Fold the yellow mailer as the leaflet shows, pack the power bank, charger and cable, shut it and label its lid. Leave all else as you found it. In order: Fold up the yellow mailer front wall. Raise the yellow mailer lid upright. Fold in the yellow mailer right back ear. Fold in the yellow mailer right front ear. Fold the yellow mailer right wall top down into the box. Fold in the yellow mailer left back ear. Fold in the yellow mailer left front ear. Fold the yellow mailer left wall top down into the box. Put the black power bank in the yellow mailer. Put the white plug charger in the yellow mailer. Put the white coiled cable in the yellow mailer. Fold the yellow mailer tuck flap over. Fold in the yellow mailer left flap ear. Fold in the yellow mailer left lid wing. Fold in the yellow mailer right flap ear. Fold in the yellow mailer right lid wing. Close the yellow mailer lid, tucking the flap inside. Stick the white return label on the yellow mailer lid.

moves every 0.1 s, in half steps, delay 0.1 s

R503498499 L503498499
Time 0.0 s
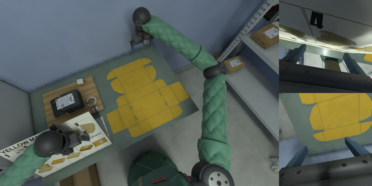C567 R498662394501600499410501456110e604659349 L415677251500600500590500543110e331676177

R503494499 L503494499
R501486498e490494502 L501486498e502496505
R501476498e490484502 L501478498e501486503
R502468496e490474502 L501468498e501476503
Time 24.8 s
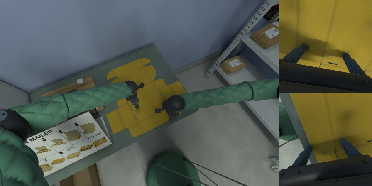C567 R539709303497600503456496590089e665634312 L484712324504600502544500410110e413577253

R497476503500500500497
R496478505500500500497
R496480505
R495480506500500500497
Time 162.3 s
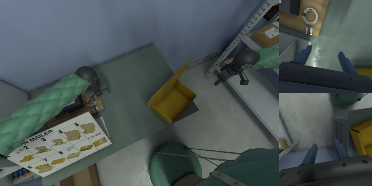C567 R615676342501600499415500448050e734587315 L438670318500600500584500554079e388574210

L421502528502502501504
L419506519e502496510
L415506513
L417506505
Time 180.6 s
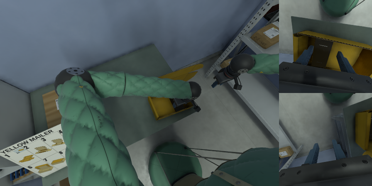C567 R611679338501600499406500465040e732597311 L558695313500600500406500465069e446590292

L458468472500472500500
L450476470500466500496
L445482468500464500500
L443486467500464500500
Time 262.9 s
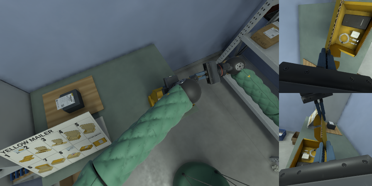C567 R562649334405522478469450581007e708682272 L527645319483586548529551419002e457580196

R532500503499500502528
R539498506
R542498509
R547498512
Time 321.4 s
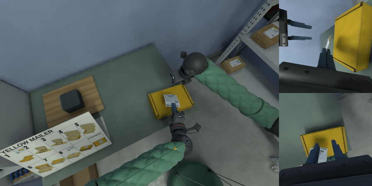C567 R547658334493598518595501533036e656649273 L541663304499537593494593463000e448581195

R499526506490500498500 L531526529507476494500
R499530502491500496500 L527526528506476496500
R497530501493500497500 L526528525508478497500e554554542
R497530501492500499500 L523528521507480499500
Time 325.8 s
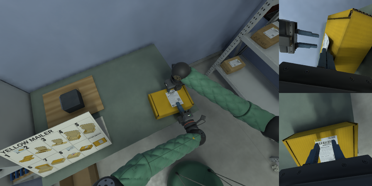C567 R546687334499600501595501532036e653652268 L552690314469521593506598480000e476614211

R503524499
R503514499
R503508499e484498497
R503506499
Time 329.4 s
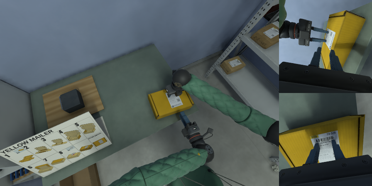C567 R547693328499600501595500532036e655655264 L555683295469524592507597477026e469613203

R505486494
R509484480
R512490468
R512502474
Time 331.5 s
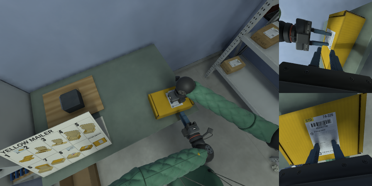C567 R551693318499600501595500532036e660659258 L555683295469524592507597477026e469613203

R509486480
R512490468
R512500474
R508510486
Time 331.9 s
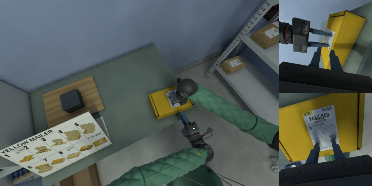C567 R552692314499600501595500532036e662660257 L555683295469524592507597477026e469613203

R505512494
R503508497
R503506499
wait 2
R503500499
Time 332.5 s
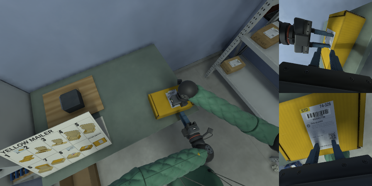C567 R553693313499600501595500532036e663661256 L555683295469524592507597477026e469613203

R503492497500500500503
R507480499502500501500e493498501
R512470499504500502509
R518462499504500502500
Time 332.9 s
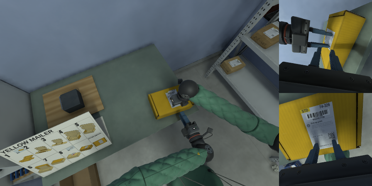C567 R554691313499600502595501532045e664661256 L555683296469524592507597477026e469613203

R528456502505500502506
R536452503509496504500
R542452504513492506505
R547452503515492507500e547498508
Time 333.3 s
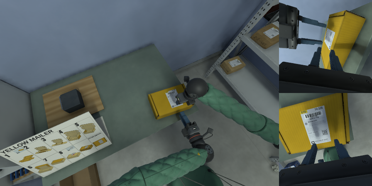C567 R559682313496600507594501534056e669661257 L555683295469524592507597477026e469613203

R550456505515492507506
R551460503515492507500
R553462504515490507505
R554464502515490507500e558492502
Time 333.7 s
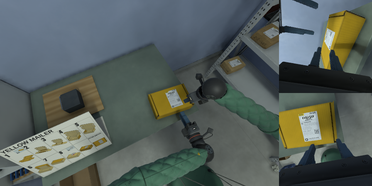C567 R570673315490598518592502540067e682660258 L555683295469524592507597477026e469613203

R553462504515492507506
R556462503515492507500
R556462503515492507505
R554464502515492507500e560488498
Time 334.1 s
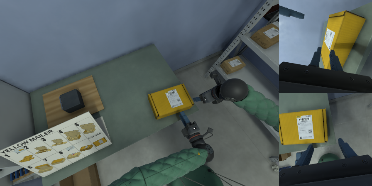C567 R581665316484595528589501546078e697658258 L555683295469524592507597477026e469613203

R548466502513492506500
R539472500509494504500
R529478500507496503500
R516488498
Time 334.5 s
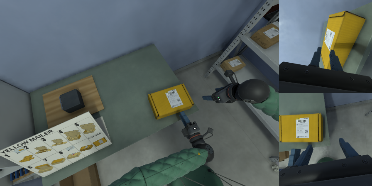C567 R590659317479591535586501551078e710656257 L555683295469524592507597477026e469613203

R505494498502500501505
hold
hold
R499498497500500500497
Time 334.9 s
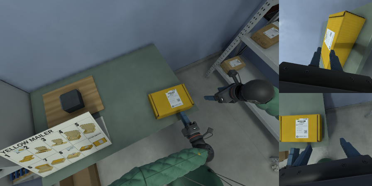C567 R591658317478591536586501551083e713655257 L555683296469524592507597477026e469613203

hold
hold
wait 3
R498496495
hold
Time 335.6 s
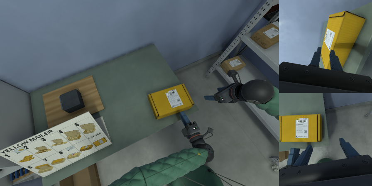C567 R591658317478591535586501551080e712655257 L555683295469524592507597477026e469613203

hold
hold
L493492492497502501504
L485486484494504499512
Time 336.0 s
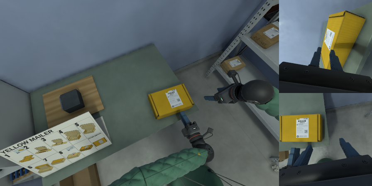C567 R591658316478591536586501551080e712655257 L555683295469524592507597477026e469613203

L476480476492508499500
L470478469490510498514e456454476
L464474464488512497500
L464472464488512497510
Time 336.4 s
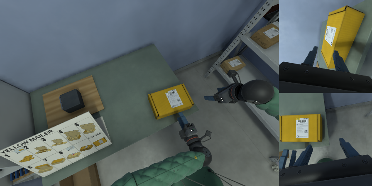C567 R591658316478591535586501551080e712655257 L550679291474530592507595471048e462606198

L461474460486512498500e448442459
L461476460486512498510
L462476463488512497500
L462474463488514497508e457436454
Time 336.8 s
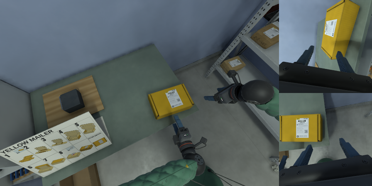C567 R591658316478591536586501551080e712655257 L542674283483539590506592461068e451594189

L466474467487512499500
L469474471487510499504
L478480475490510498500
L482482481
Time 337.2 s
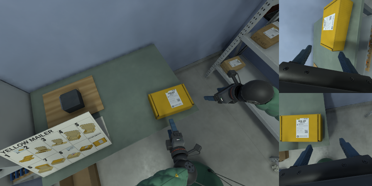C567 R591658316478591536586501551080e712655257 L534669276491547588504588453080e442582178

L492488490498504499500
hold
hold
hold
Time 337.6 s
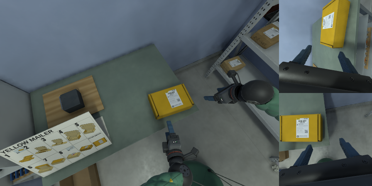C567 R591658316478591536586501551080e712655257 L532667273495550587503587450080e440578173

hold
hold
hold
hold
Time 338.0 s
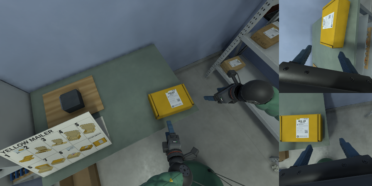C567 R591658316478591536586501551080e712655257 L532667274495550587503587450080e440578173

hold
hold
hold
hold
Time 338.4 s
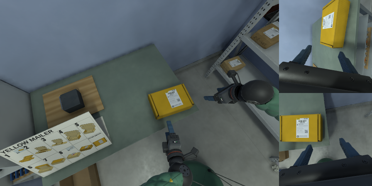C567 R591658316478591536586501551080e712655257 L531667273495550587503587450080e440578173

done
